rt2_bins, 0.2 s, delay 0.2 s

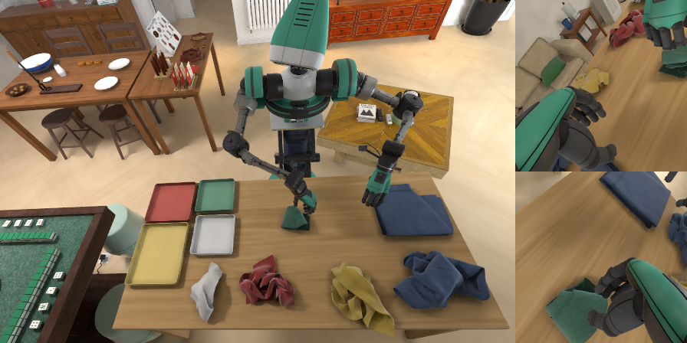R 508 -22 128, 1 -32 -95, -3 95 -32, 27, tips 15 26 124, 21 68 125, 4 68 125, -13 68 121, -28 70 109. L 516 248 194, 0 -1 -100, -87 50 0, 44, tips 15 -17 124, 21 -76 125, 4 -77 125, -12 -76 122, -28 -79 109. Base. Camera 1068 -118 1108, -61 -8 -79, -1 100 -9

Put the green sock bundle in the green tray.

0 126 114 128 149 127 119 184 128 128 128 128 128 128 128 128 128 128 128 128 128 128 128 128 128 128 128 128 128 138 128 128 128 128 128 128 128 128 128 128 128 128 128 128 128 128 128 128
